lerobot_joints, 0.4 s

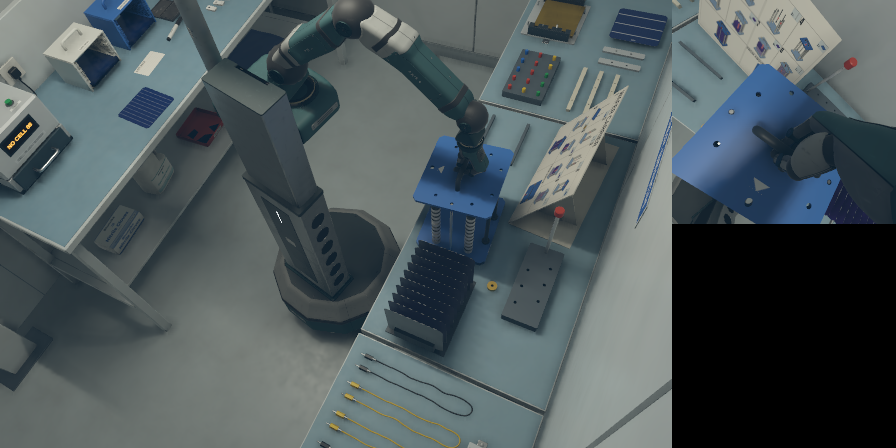R joints 80 41 90 49 -2, 158 -499 290, -12 59 -80, 16 -78 -60, 0, tips 18 50 121, 25 55 125, 6 46 122. Torso joints 814. Base. Camera -630 -1005 1564, 30 44 -85, 65 -75 -16
{"j1.pos": 80.5, "j2.pos": 40.9, "j3.pos": 90.1, "j4.pos": 49.0, "j5.pos": -1.7, "grip.pos": 0, "thumb_x.pos": 17.6, "thumb_y.pos": 49.9, "thumb_z.pos": 120.6, "index_x.pos": 25.0, "index_y.pos": 55.4, "index_z.pos": 125.4, "middle_x.pos": 6.3, "middle_y.pos": 45.8, "middle_z.pos": 121.8, "t1.pos": 814.3, "forward.pos": 0.0, "left.pos": 0.0, "turn_left.pos": 0.0}

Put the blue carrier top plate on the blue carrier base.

{"j1.pos": 80.6, "j2.pos": 41.5, "j3.pos": 90.4, "j4.pos": 47.9, "j5.pos": -1.9, "grip.pos": 0, "thumb_x.pos": 18.3, "thumb_y.pos": 60.8, "thumb_z.pos": 115.2, "index_x.pos": 21.5, "index_y.pos": 43.9, "index_z.pos": 120.4, "middle_x.pos": 5.3, "middle_y.pos": 39.8, "middle_z.pos": 118.8, "t1.pos": 814.5, "forward.pos": -0.1, "left.pos": 0.0, "turn_left.pos": 0.0}
